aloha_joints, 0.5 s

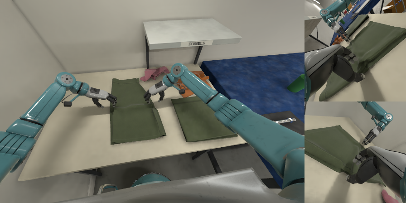R joints 55 19 -44 69 79 -77 -63, 531 -76 55, 0 9 -100, -1 100 9, 49, tips 15 15 124, 21 79 125, 4 79 125. L joints 53 31 -38 68 86 -80 -71, 534 190 55, 0 -9 -100, -5 99 -9, 50, tips 15 -15 124, 21 -79 125, 4 -79 125. Torso joints 308. Base. Head -8 52. Camera 142 -10 556, 61 -8 -79, -14 -99 0
[0.919, 0.534, -0.667, 1.193, 1.505, -1.402, -1.235, 0.52, 0.015, -0.015, 0.124, 0.021, -0.079, 0.125, 0.004, -0.079, 0.125, 0.959, 0.328, -0.762, 1.197, 1.385, -1.336, -1.101, 0.52, 0.015, 0.015, 0.124, 0.021, 0.079, 0.125, 0.004, 0.079, 0.125, 0.308, 0.000, 0.000, 0.000, -0.139, 0.909]

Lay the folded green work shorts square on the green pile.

[0.909, 0.509, -0.668, 1.149, 1.508, -1.387, -1.288, 0.42, 0.015, -0.022, 0.124, 0.021, -0.073, 0.125, 0.004, -0.074, 0.125, 0.959, 0.291, -0.763, 1.125, 1.388, -1.311, -1.148, 0.43, 0.015, 0.021, 0.124, 0.021, 0.073, 0.125, 0.004, 0.075, 0.125, 0.308, 0.000, 0.000, 0.000, -0.138, 0.909]
